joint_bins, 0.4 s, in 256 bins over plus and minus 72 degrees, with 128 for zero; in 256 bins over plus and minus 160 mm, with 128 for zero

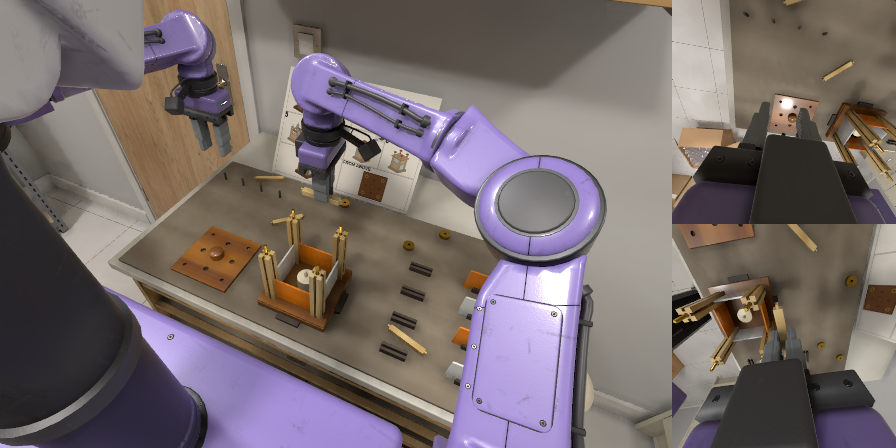R joints 125 0 71 71 -21 -102 4, 491 70 209, 4 1 -100, 100 3 4, 11. L joints 140 53 49 89 -25 -114 63, 519 341 218, 0 0 -100, 0 -100 0, 40. Torso joints 724. Base. Camera 39 -136 626, 65 26 -71, 40 -92 3

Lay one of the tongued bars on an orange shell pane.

133 135 127 145 129 134 134 0 128 128 128 128 128 128 128 109 128 128 128 128
